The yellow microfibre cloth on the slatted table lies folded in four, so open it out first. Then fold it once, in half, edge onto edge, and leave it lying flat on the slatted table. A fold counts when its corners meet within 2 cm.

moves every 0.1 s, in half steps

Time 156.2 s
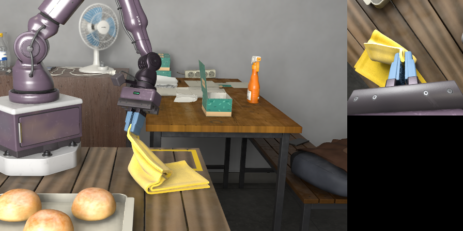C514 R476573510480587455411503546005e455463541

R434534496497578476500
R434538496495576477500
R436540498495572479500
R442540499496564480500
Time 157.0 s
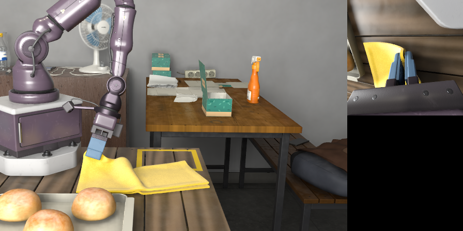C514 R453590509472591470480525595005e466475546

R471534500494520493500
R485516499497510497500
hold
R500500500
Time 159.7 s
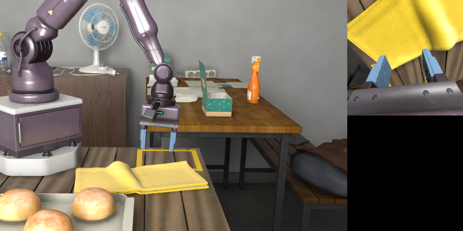C514 R496583510495600498400495495060e460470514

R564512500506436490500
R533506501503466493500
hold
hold
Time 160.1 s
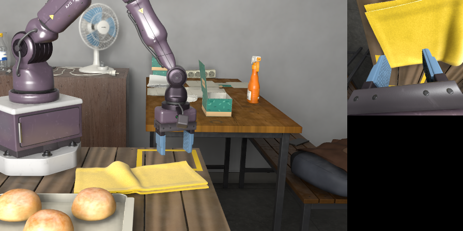C514 R505584510500600500406500465060e462473511

hold
R500530500
R500560500
R498564500
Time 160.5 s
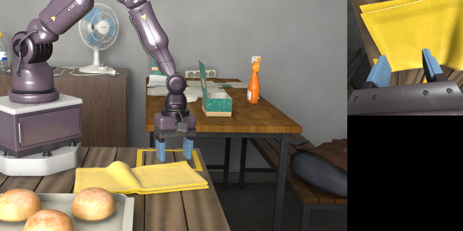C514 R505588510500600500406500466060e465477510

R500550498
R500538500
R500528500
R500516500
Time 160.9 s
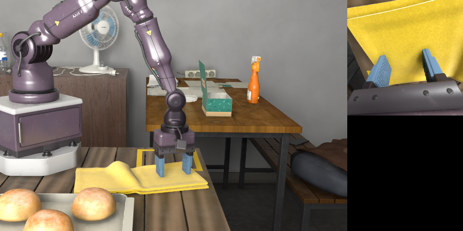C514 R504599510500600500406500466060e470484510

R502506498
R508502490500508500500
R515502482500516500500
R518502480500520500500
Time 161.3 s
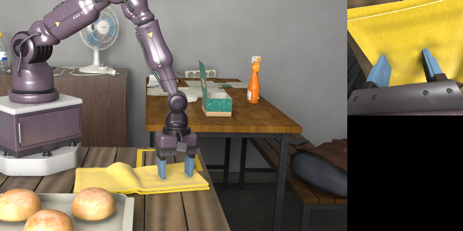C514 R506600508500600500405500469060e470485510

R518502478500522500500
R518502478500520500500
R518502478500520500500
R518502478500520500500
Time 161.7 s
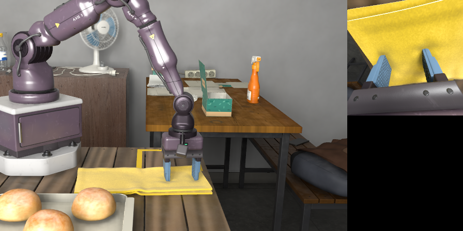C514 R509600504500600500401500484060e471487508

R516502480500520500500
R509502486
R505498493500504500500
R500474498500502500500
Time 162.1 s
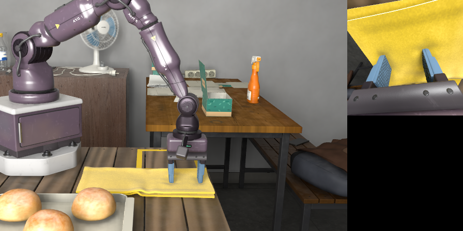C514 R512599501500600500400500494060e471488507

R497450497500498500495
R485450489500476500500
R475464481500454500494
R468478474500438500500
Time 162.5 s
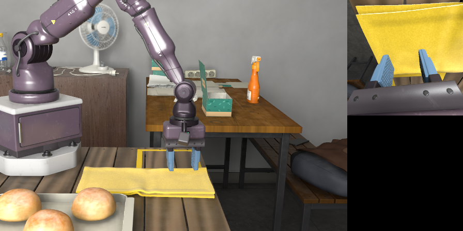C514 R509590499500600500403500478049e466481505

R462486469500430500494e464484457
R460488468500426500500e461488453
R460488468500426502494
R460488470500426502500
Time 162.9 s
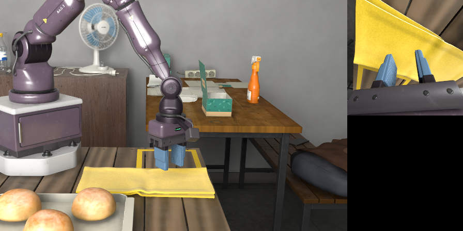C514 R502588493500600500423500436037e457477496

R460490470500428500495
R460490468500428500500
R462490468500426500495
R462488468500426500500
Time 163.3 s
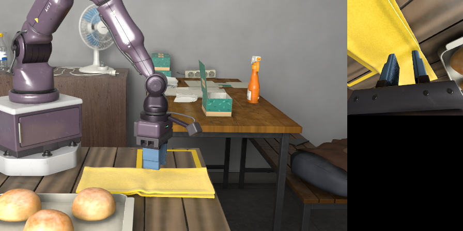C514 R492585485500600500474500403027e448475489

R463490471500432500500
R476494483500458500500
R492498494500484500500
hold
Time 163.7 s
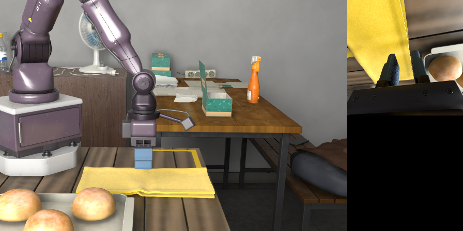C514 R487583481500600500507500400027e442474485

R500500500500500500497
R502506502
R512530506
R521554512
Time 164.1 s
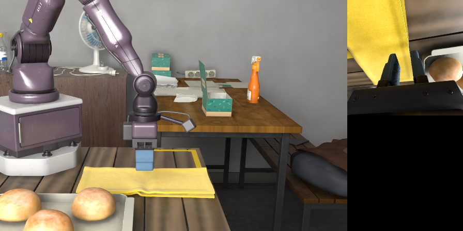C514 R488586482500600500507500400024e444476485

R523562513e545548492
R519556510e538544494
R510542506e526532496
R502528502
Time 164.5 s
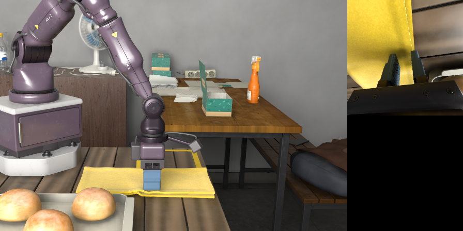C514 R492597484500600500507500400024e452485484

R500516500
hold
hold
R500500500500500500495
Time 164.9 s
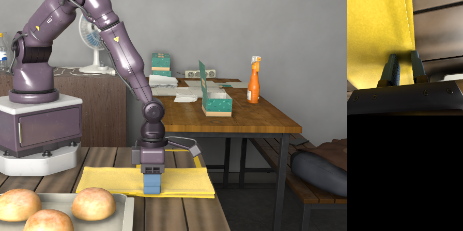C514 R492600484500600500507500400024e453486484

hold
R500502500500500500495
hold
R500502498500500500495
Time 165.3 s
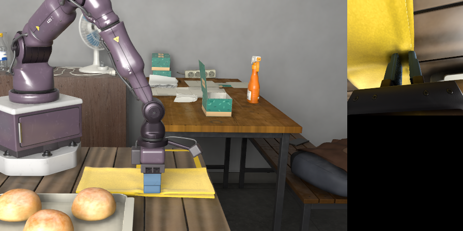C514 R492600484500600500507500400016e453487484

hold
R500502498500502500497
R500502500
hold
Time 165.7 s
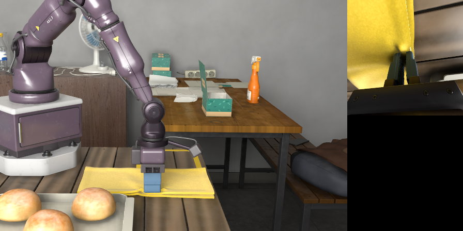C514 R492600484501600500507500400008e453486483

hold
R500502500500500502497
hold
R498504500500500500497
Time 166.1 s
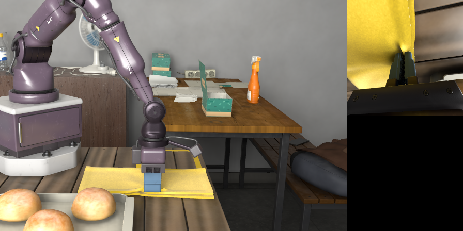C514 R492599484500600500507500400003e453487483

hold
R498500500
R497482507500500500504
R497460515
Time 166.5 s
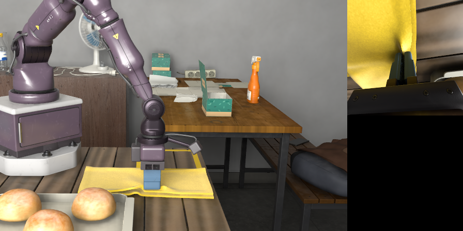C514 R492597485500600500507500400003e453485484

R498448519
R498450519
R498468511
R501488504
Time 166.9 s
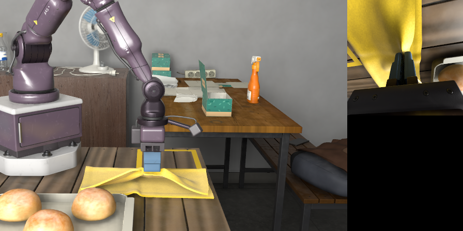C514 R492588488500600500507500400003e449478487

hold
hold
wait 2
R499464523
R496428548
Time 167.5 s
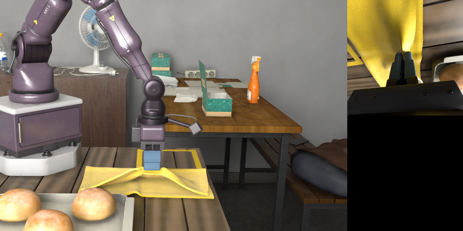C514 R492586490500600500507500400003e448476488

R494420567
R495432577
R495446587498500500500
R492460594492500502500
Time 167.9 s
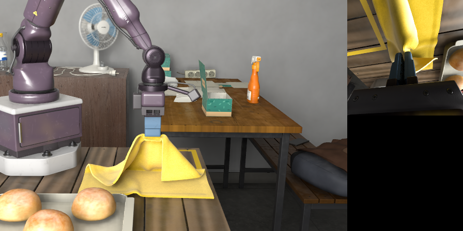C514 R491571505501600499507499400003e443464500

R491478598482500500500
R493492598473500498500e525482585
R494508592465498498500
R494522583458500497500
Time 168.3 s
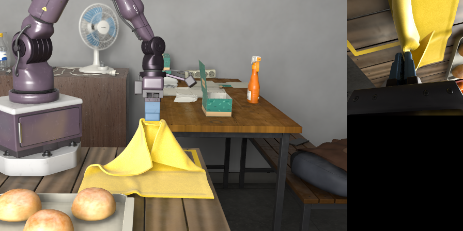C514 R490568524501599484507484402003e448460518

R495534579454500496500
R495544577450500497500
R495556571450500495500
R496566562454500494500
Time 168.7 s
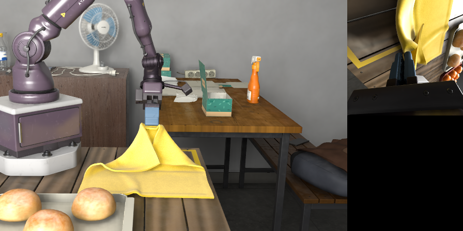C514 R488576540503587451507450413003e464471540

R495570550462500496500e563600578
R497568540471500498500e555600545
R496562530485500499500e543586519
R499554521e531566503
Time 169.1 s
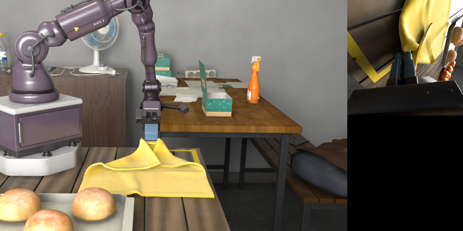C514 R488592551505571429505429430003e475491552

R500534510e518538496
Re505514497
hold
R498498500500500500500
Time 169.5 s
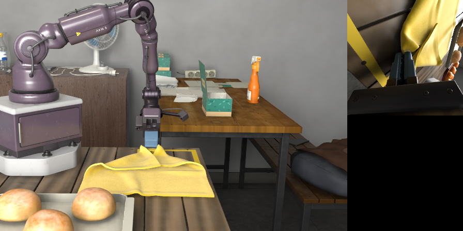C514 R488597552505571430505429429003e478496551

R498500500500500500521
R500498500
R500496500
R500494500
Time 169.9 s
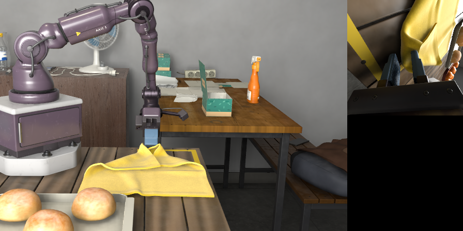C514 R487596552505571430505430429024e477495551

R500490502
R499474515
R498454527
R499444525505506497500
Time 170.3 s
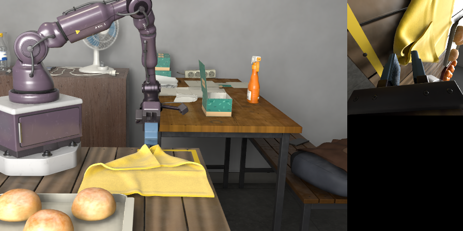C514 R487590555505571430505430429024e475491552

R501446512512516491500
R505460493525532484500
R505472478538544477500
R507478466543552474500e471442416
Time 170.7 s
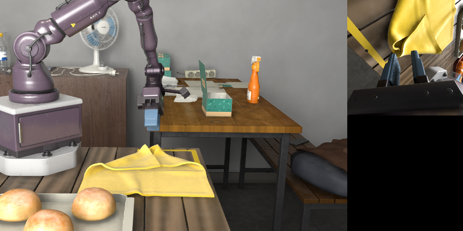C514 R488581555500582443482444419024e471480543

R506482462545554473500
R507486459543554474500
R505490460537556475500
R506496462527564482500
